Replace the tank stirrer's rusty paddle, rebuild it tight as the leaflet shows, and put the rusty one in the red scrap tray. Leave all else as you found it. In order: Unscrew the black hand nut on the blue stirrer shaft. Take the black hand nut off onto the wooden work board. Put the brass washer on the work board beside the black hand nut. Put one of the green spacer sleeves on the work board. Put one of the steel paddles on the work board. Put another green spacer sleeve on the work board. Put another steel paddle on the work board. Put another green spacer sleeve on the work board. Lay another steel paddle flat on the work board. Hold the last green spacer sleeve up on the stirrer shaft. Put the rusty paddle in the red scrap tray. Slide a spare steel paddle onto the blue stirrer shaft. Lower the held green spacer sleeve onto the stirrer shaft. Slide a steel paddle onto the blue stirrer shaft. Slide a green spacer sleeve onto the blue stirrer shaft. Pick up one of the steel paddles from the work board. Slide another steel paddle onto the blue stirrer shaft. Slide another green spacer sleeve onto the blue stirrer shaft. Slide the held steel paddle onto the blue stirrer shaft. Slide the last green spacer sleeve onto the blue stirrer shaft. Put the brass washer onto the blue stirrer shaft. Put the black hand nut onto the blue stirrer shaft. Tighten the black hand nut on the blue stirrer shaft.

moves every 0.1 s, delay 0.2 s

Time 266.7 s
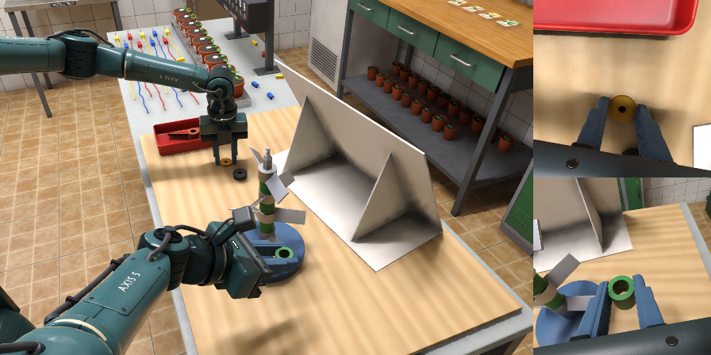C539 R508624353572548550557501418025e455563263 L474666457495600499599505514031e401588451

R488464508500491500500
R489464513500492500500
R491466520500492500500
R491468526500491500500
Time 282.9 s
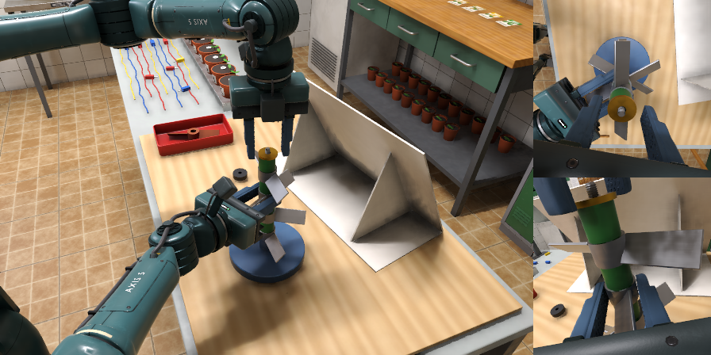C539 R504624386561516578579500438033e450591275 L501606384495600499599505514048e437562425

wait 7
L500492501
L499485505500499500500
L496486516500496500500
L492494529500494500504
L489503536500492500500
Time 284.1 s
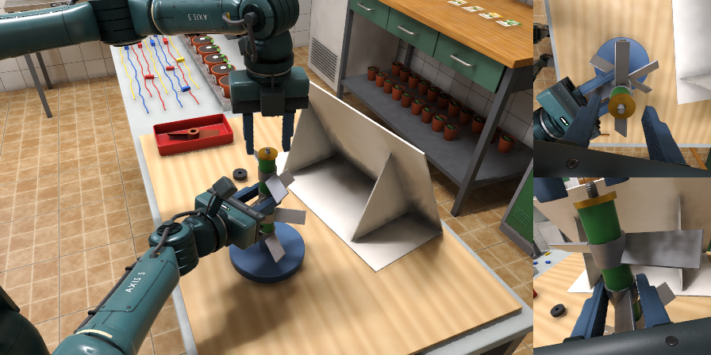C539 R504624386561516578579500438033e450591275 L501602385495600499599505515048e436560426

L488508536500492500500
L488510536500492500497
L488511535500492500500
L488512535500492500500
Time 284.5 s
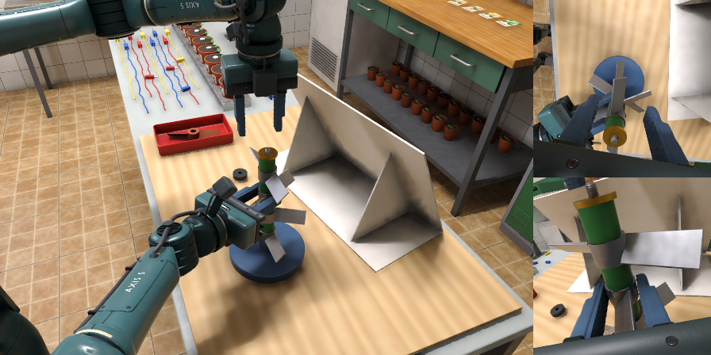C539 R504624386561516578579500438033e450591275 L496604402496600498596505527050e428562437

L489513535500492500500
L491518532500492500500
L493524529500493500500
L494528525500494500500
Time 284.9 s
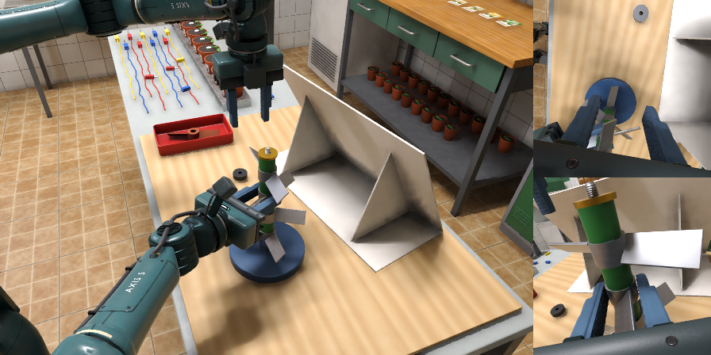C539 R504624386561516578579500438033e450591275 L492608415496600498593504537049e420564445

L494531523500494500504
L494533521500494500500
L495533521500494500497
L494533522500494500500
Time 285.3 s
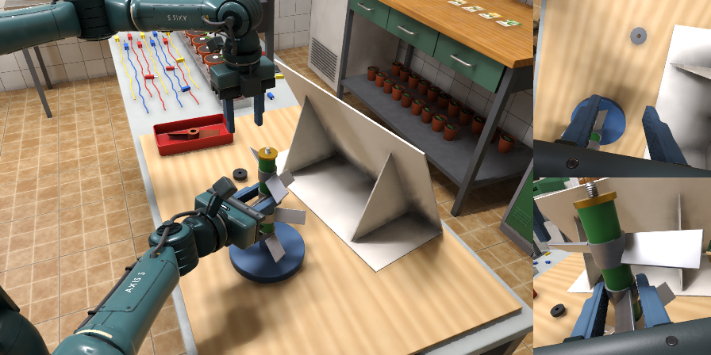C539 R504624386561516578579500438033e450591275 L489620425496600497589505546053e414569448

L493533523500495500500e490506506
L494533521500495500500
L496533519500494500500
L497535516500495500500
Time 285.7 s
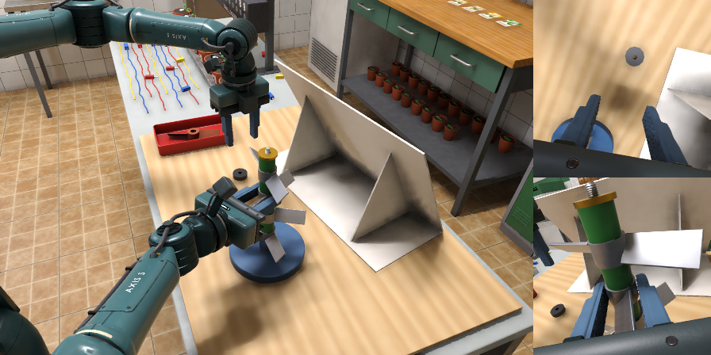C539 R504624386561516578579500438033e450591275 L486636436496600497584505553050e411572451

L498535513500496500500
L499536511
L499536511
L499528507
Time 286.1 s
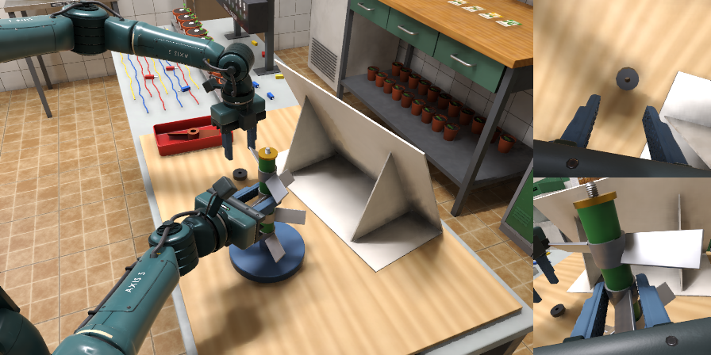C539 R504624386561516578579500438033e450591275 L485651442496600496581505558050e410578450

L500518503
L500508501
hold
hold
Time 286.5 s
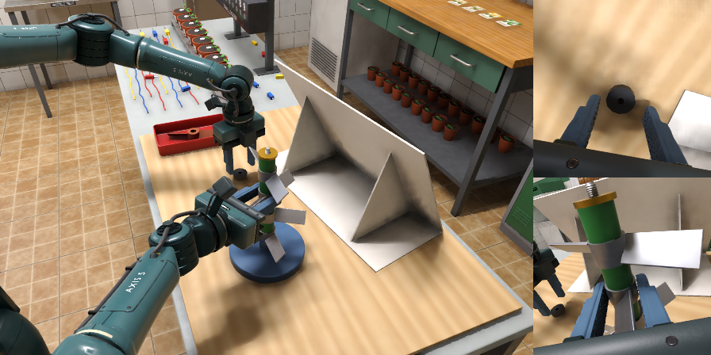C539 R504624386561516578579500438033e450591275 L485660444496600496581505558050e411581448

L499499500501507500500
L499500500500513500500
L499501500500510500500
L500503500
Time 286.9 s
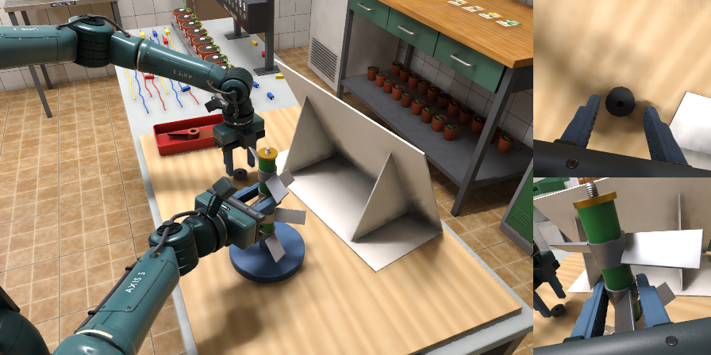C539 R504624386561516578579500438033e450591275 L485660444496600497585505553050e411581448

L500504499
L500506499
L500507500
L499508500
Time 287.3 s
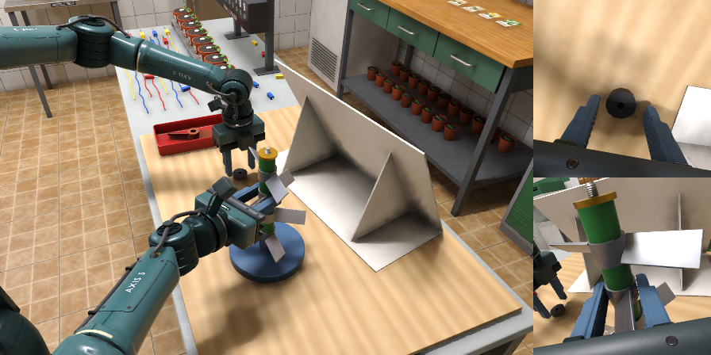C539 R504624386561516578579500438033e450591275 L485661443496600497588505548050e411581448

L499507499
L500506499
L501505500
L500503500
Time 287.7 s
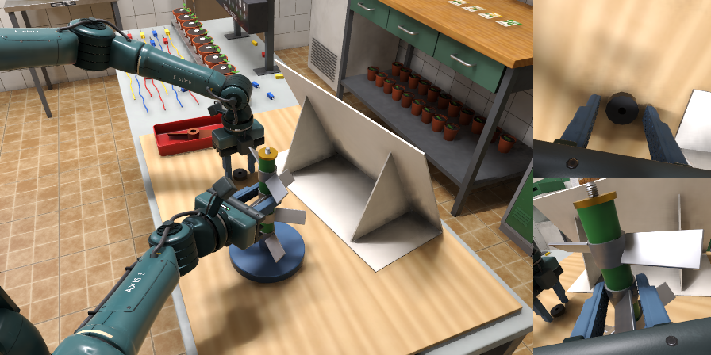C539 R504624386561516578579500438033e450591275 L485664443496600497588505548050e411583447

L500501500
hold
hold
L500500500
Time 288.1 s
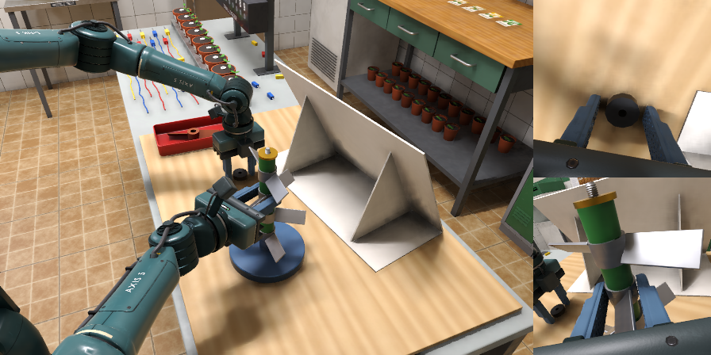C539 R504624386561516578579500438033e450591275 L485665443496600497588505548050e412583447

L500500500500500500496
L499500500
L499500501500500500492
hold
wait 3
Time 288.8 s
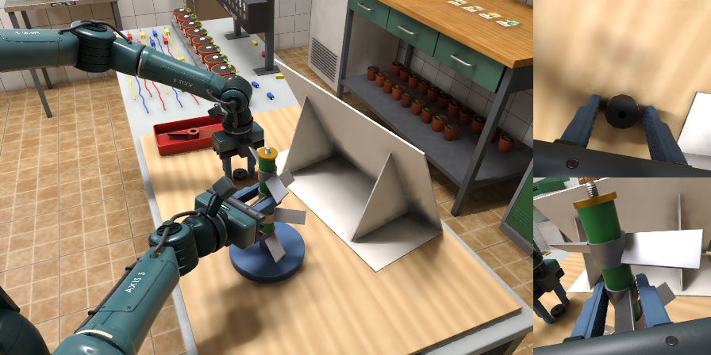C539 R504624386561516578579500438033e450591275 L484665443496600497588505548050e411583447

hold
L500500500500500500460
L500500500500500500460
L500500500500500500466
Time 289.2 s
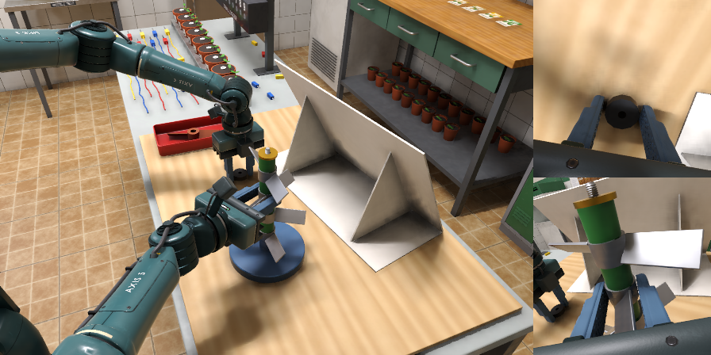C539 R504624386561516578579500438033e450591275 L484665443496600497588505548034e411583447

hold
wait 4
L500493500
L500485500
L501475500
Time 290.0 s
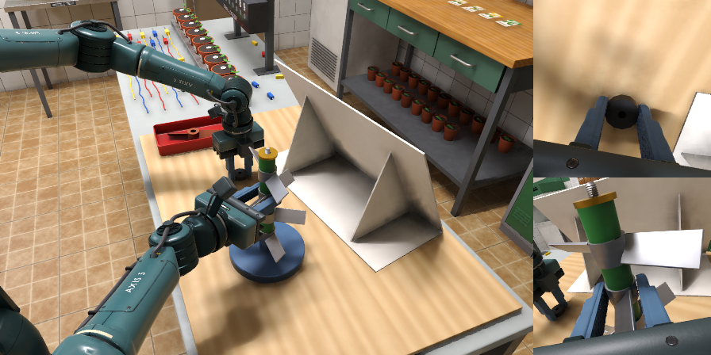C539 R504624386561516578579500438033e450591275 L484665443496600497588505548033e411583448

L501469498
L501467495
L502468491
L502468489
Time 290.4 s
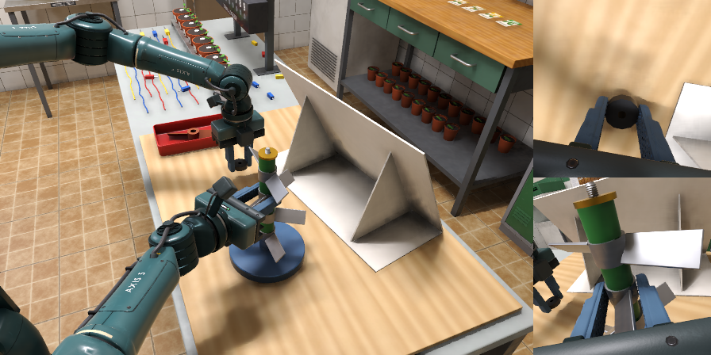C539 R504624386561516578579500438033e450591275 L485652443496600497588505548033e410578450

L503468488
L503467487
L503467486
L503469486
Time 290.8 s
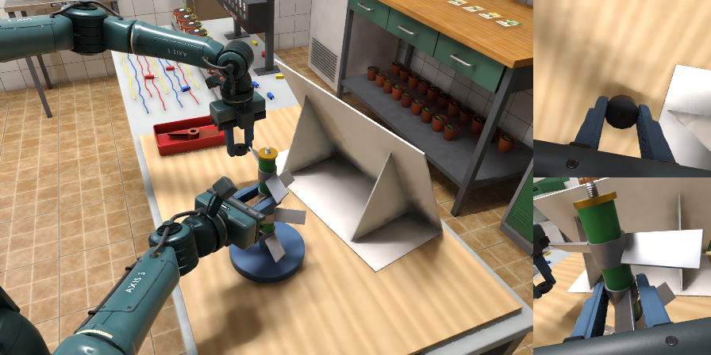C539 R504624386561516578579500438033e450591275 L486641438496600498588505548033e410574451

L503470485
L502470486e504487499
L501469486
L502469488
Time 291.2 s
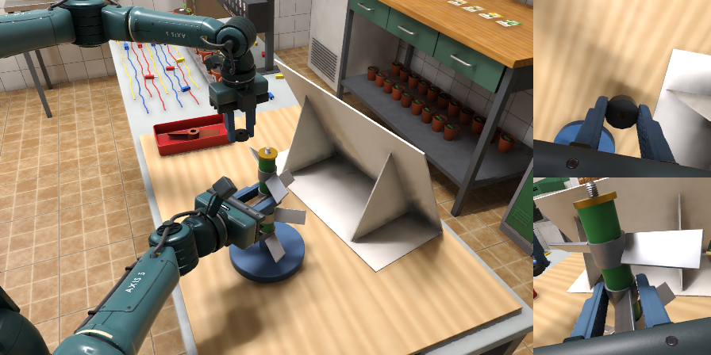C539 R504624386561516578579500438033e450591275 L487627432496600497588505548033e412569450

L504470488
L505469489
L505468488
L506469484
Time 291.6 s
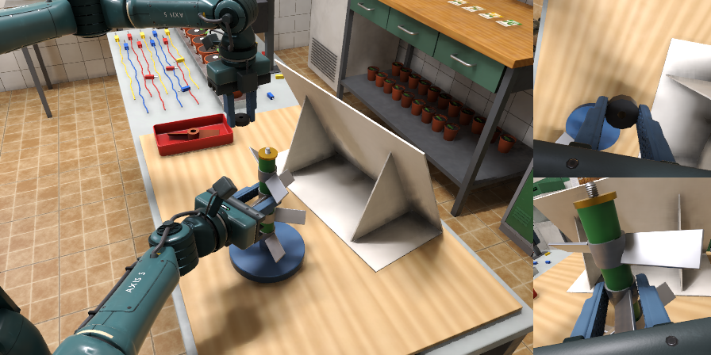C539 R504624386561516578579500438033e450592275 L488615427496600497588505548033e415565449

L507473479
L508481473
L508489469
L508494467
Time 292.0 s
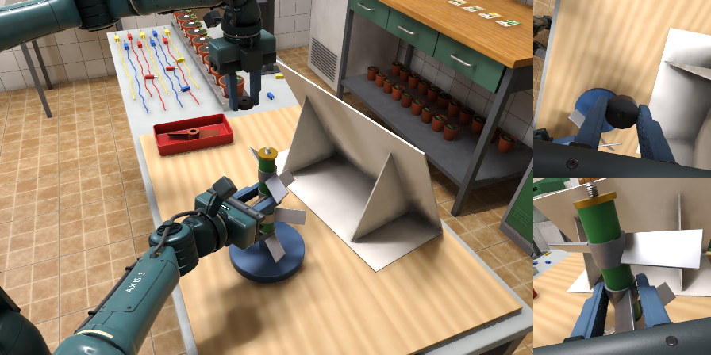C539 R504624386561516578579500438033e450592275 L491602418496600497588505548033e420561444

L508495467
L510495467
L511495467
L511495467
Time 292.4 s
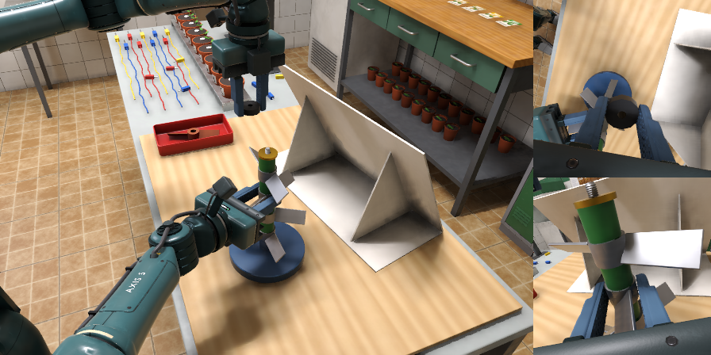C539 R504624386561516578579500438033e450592275 L494599406496600498588505548033e428560437

L511496468
L511501469
L511506470
L507509478
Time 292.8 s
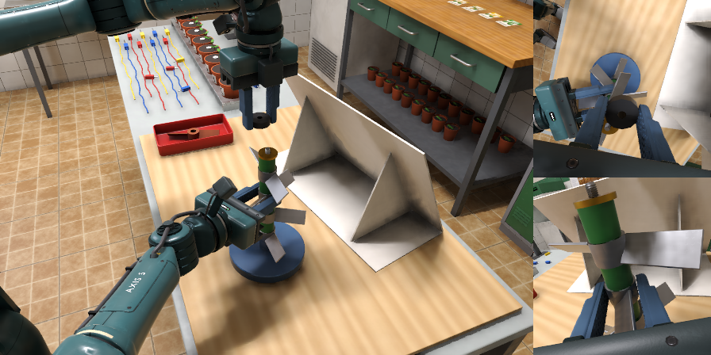C539 R504624386561516578579500438033e450592275 L499598392496600498588505548033e435559428

L503508488
L501505495
hold
hold
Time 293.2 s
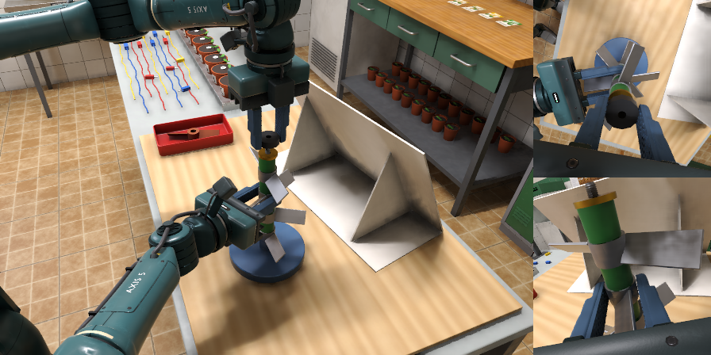C539 R504624386561516578579500438033e450592275 L501601384496600497588505548033e437560424

hold
L499500501
L498500502
L498500502
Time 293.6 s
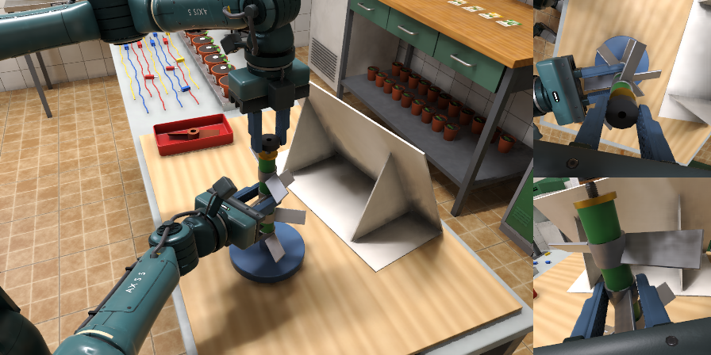C539 R504624386561516578579500438033e450592275 L501601384496600497588505548033e437560424

L499499501
hold
L499500500
hold
hold
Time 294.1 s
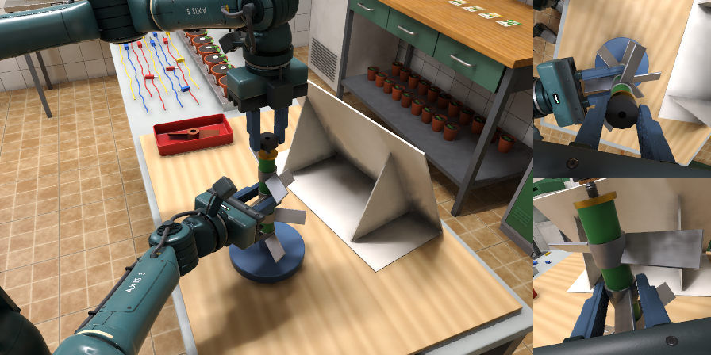C539 R504624386561516578579500438033e450592275 L501601385496600497588505548033e437560425

hold
L501501501
hold
L500500500
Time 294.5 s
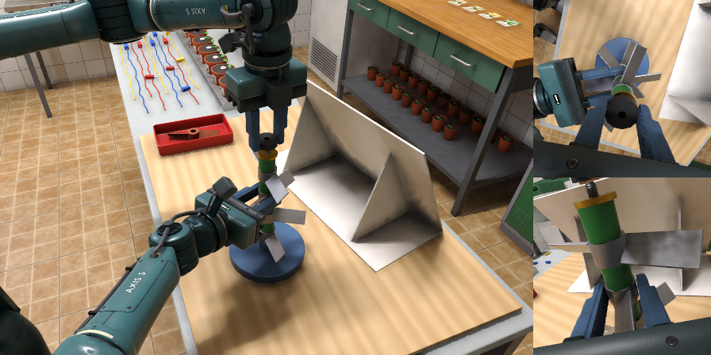C539 R504624386561516578579500438033e450592275 L501601385496600497588505548033e437560425

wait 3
L500500499
L500501499
hold
hold
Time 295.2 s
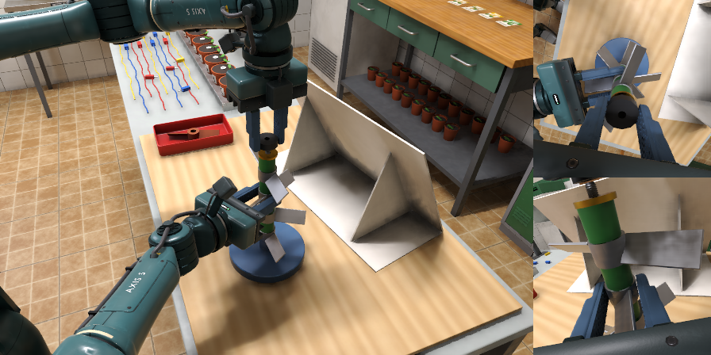C539 R504624386561516578579500438033e450592275 L501601385496600497588505548033e437560425

hold
L500501500
hold
hold
hold
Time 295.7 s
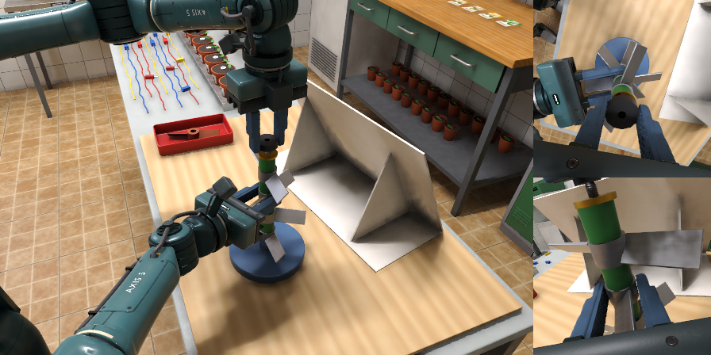C539 R504624386561516578579500438033e450592275 L501602385496600497588505548033e437560425

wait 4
L500501499
L500502499
L500503499
hold
L499502500
hold
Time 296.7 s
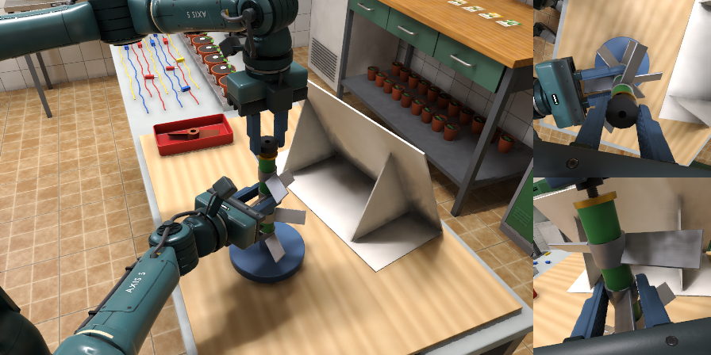C539 R504624386561516578579500438033e450591275 L501603384496600498588505548033e437561425

hold
hold
L499501500500504500500
L499501500500508500500
L499501500500512500500
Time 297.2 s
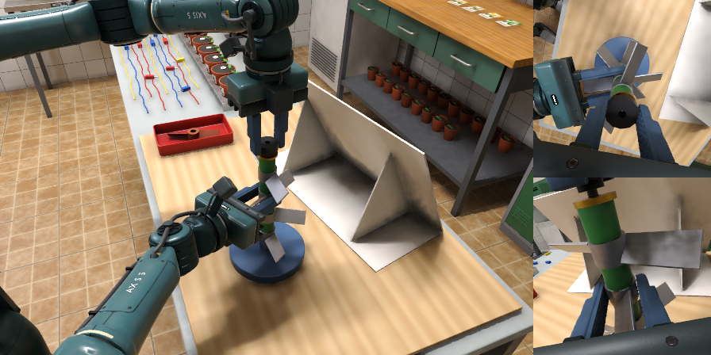C539 R504624386561516578579500438033e450592275 L501603384496600498588505546032e437561425

L499501500500515500500
L499501500500520500500
L499501500500525500500
L499501500500532500500
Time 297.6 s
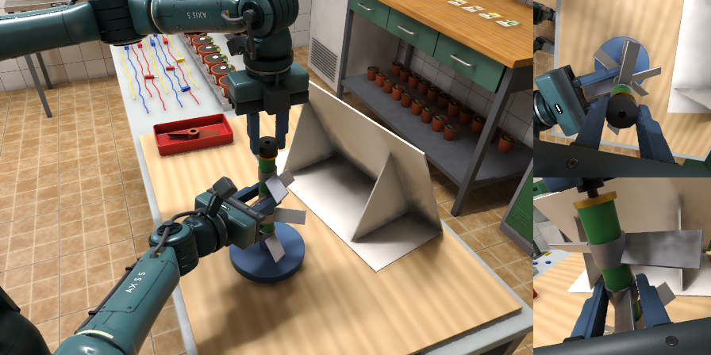C539 R504624386561516578579500438033e450592275 L501603384495600499597505522032e437560425

L499501500500538500500
L499501500500543500500
L499501500500546500500
L499501500500547500500
